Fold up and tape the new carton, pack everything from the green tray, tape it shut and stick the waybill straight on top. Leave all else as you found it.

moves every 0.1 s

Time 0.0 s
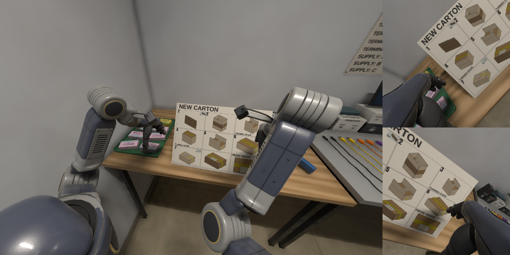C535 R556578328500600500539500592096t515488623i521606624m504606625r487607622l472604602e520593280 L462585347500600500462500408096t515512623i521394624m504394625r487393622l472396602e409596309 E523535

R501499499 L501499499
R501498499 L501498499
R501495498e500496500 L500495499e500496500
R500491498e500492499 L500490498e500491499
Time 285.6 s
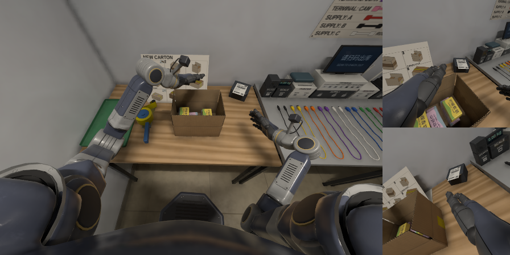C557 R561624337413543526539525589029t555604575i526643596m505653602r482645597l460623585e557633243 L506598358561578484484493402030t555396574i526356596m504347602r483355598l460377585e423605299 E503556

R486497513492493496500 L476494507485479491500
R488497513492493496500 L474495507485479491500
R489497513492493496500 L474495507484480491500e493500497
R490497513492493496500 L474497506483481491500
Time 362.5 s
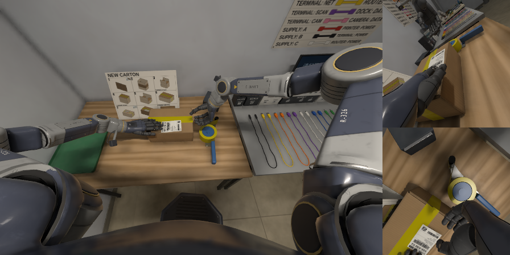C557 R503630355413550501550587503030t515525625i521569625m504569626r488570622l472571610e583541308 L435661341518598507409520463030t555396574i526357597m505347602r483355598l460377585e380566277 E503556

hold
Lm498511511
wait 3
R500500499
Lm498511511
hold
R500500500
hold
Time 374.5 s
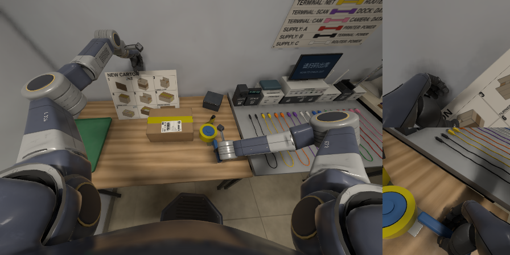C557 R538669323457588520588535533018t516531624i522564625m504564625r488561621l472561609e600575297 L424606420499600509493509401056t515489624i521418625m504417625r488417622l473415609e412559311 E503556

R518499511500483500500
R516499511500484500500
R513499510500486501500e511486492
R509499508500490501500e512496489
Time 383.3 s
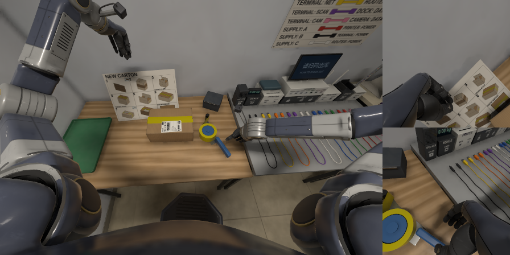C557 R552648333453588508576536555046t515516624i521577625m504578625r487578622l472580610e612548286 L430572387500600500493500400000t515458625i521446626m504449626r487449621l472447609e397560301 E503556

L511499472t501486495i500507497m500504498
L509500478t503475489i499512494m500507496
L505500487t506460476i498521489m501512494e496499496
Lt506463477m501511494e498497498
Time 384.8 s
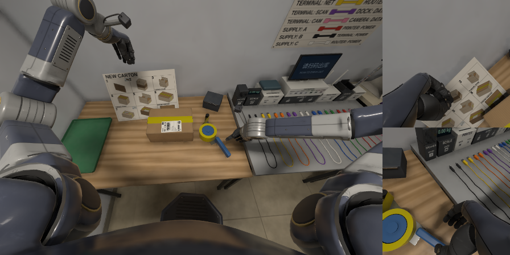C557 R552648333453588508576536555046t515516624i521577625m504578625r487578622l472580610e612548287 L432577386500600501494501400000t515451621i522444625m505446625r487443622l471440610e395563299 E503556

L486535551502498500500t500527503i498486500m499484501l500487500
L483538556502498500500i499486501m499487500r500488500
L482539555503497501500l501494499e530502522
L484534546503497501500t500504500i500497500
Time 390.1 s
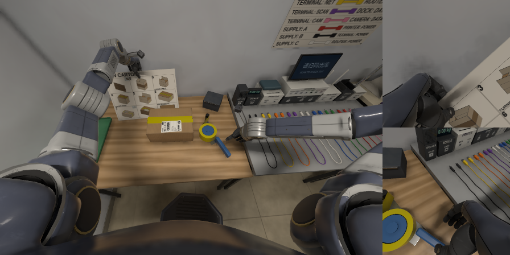C557 R552647333453588508576536555046t515516624i521577625m504578625r487578622l472580610e612548286 L420617421500600504500504400000t516467623i521451624m505453623r487453622l472449609e422569315 E503556

L500498496
L501495491501500500500
L501491482500500500500
L503487474500500500500i498518491m500506496e467510482
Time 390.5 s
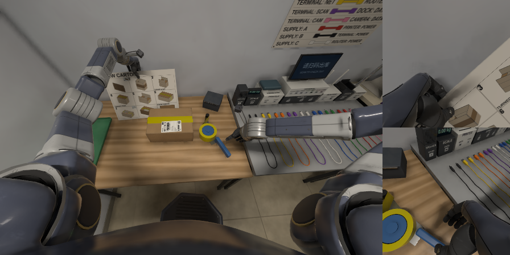C557 R552647333453588508576536555046t515516624i521577625m504578625r487578622l472580610e612548286 L420614416500600502500502400000t516466623i521452624m505453623r487453622l473450609e416572312 E503556

L503486468499500500500
L504485463498500499500t504464482i498521490m500510495
L504485466
L503486473i497523488m500512494r500501499
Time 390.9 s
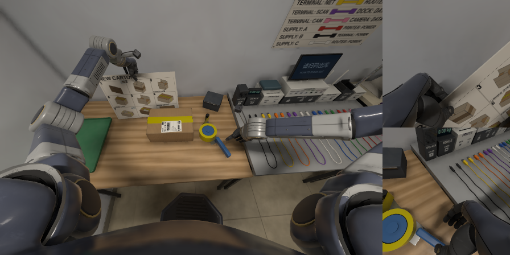C557 R552647333453588508576536555046t515516624i521577625m504578625r487578622l472580610e612548286 L422608402500600501500501400000t516464623i520452625m503453623r487453622l474452608e403576303 E503556

L502486484
L502486494t504463481m503510495l499499500
L501489499
hold
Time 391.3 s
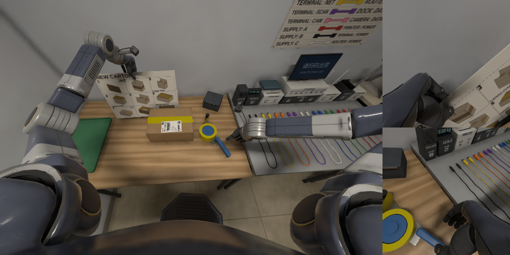C557 R552648333453588508576536555046t515516624i521577625m504578625r487578622l472580610e612548286 L423604400500600500500500400000t516464623i521452625m503454624r487453621l473451608e401575301 E503556

Lm503511494
hold
hold
hold
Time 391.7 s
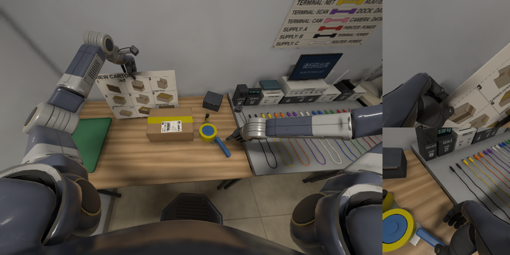C557 R552648333453588508576536555046t515516624i521577625m504578625r487578622l472580610e612548286 L423604400500600500500500400000t516464624i521452625m503454624r487453621l473451608e401575301 E503556

L501498499t503463481i497521489m502511493
L501498500
Lm502512492
hold
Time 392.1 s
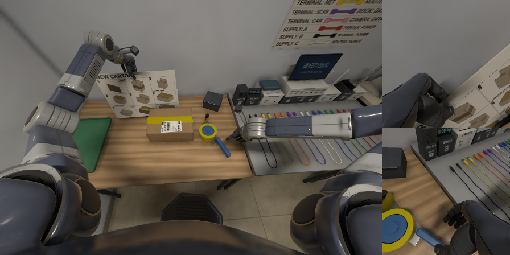C557 R552648333453588508576536555046t515516624i521577625m504578625r487578622l472580610e612548286 L423604400500600500500500400000t516464624i521452625m505454624r487453621l473451608e401575301 E503556

hold
L500493500
L500488501
L500480501
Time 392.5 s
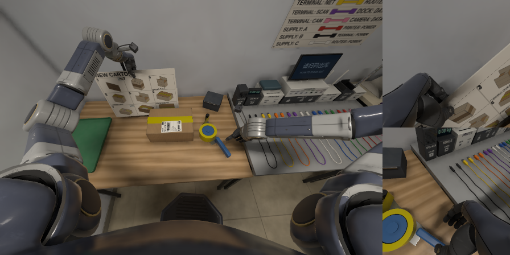C557 R552648333453588508576536555046t515516624i521577625m504578625r487578622l472580610e612548286 L423601401500600500500500400000t516465624i521452625m504454624r487453621l473451608e401573302 E503556

L500473501
L500468501i497520489m501513491e504478508
L501467500e504477507
L501466498
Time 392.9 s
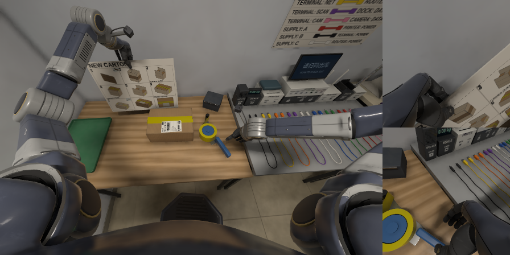C557 R552647333453588508576536555046t515516624i521577625m504578625r487578622l472580610e612548286 L423588402500600500500500400000t516465624i521452625m504454624r487453621l473451608e402565304 E503556

L501467497
L500472496
L501477493
L503483487
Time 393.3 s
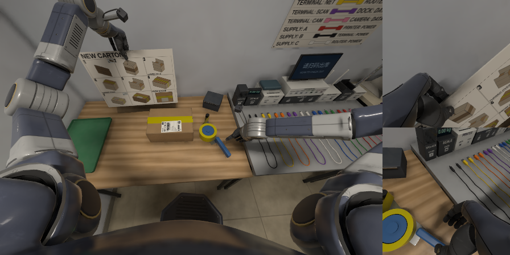C557 R552647333453588508576536555046t515516624i521577625m504578625r487578622l472580610e612548286 L423577400500600500500500400000t516464624i521452625m505454623r487453621l473451608e403559305 E503556

L506488481i497519490m501514490
L509492473
L513495467e485504487
L513498465
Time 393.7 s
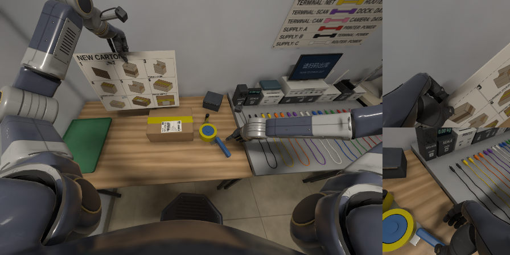C557 R552648333453588508576536555046t515516624i521577625m504578625r487578622l472580610e612548286 L428575388500600501500501400000t516464624i521452625m504454623r487453621l473451608e397561301 E503556

L512500466
L511500472
L510499479
L506499488
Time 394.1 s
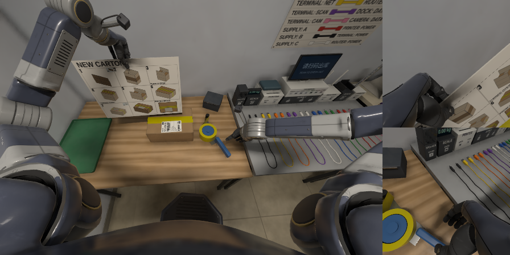C557 R552648333453588508576536555046t515516624i521577625m504578625r487578622l472580610e612548287 L432575378500600501500501400000t516464624i521452625m504454623r487453621l473451608e393564296 E503556

hold
hold
hold
Lt502463481i497519491m501515489 B497501500
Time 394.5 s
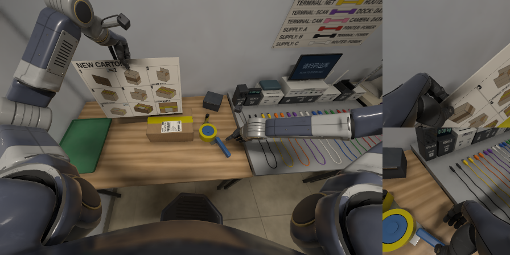C557 R552648333453588508576536555046t515516624i521577625m504578625r487578622l472580610e612548286 L432575377500600500500500400000t516464624i521452625m504454623r487453621l473451608e393564296 E503556

B486504500
B472509500
B460513500
L497495491 B451516500
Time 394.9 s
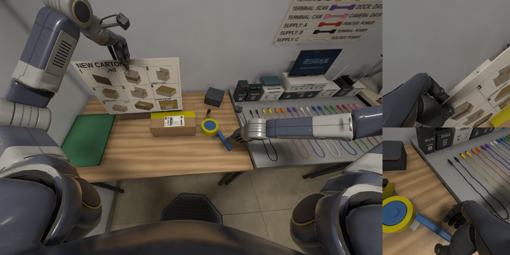C557 R552648332453588508576536555046t515516624i521577625m504578625r487578622l472580610e612548287 L432575376500600500500500400000t516465624i521453625m505454623r487453621l473451608e393564297 E503556

B446517501
B446517501
B451515500
B460512500
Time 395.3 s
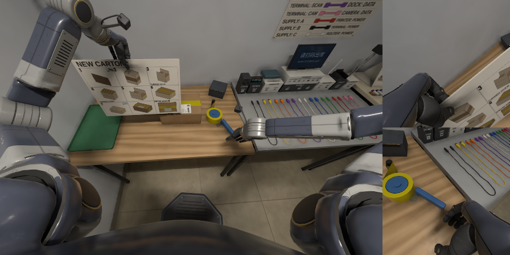C556 R552647334453588508576535555046t515516624i521577625m504578625r487578622l472580610e613548290 L432575378501600500500500400000t516465624i521453625m505454623r487453621l473451608e394564300 E503556

B473509500
Li497517492m501516489 B487504500
hold
hold
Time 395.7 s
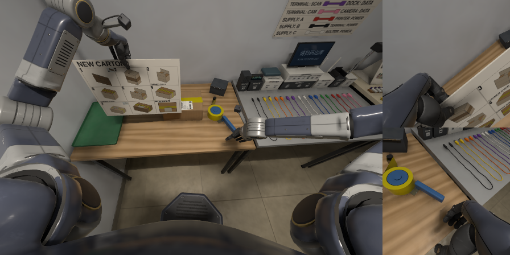C556 R552648334453588508576536555046t515516624i521577625m504578625r487578622l472580610e612548287 L432575378500600500500500400000t516465624i522452625m505454623r487453621l473451608e394564297 E503556

hold
hold
hold
hold
